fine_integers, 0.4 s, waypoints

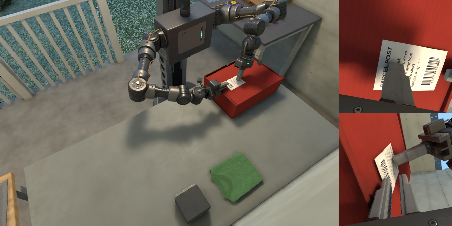R 526 -41 927, -1 98 -19, 0 19 98, 13. L 522 66 916, 17 -31 -94, 0 -95 31, 0. Base. Camera 1047 -690 1777, -51 27 -82, 52 85 -5
52629,-4073,92747,108,-24186,-19989,1254,52246,6594,91621,28146,444,2464,0,0,0,0

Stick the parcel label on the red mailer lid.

52661,-6020,92818,-51,-24168,-20112,1330,52234,6607,91438,28108,588,2363,0,3,1,-5
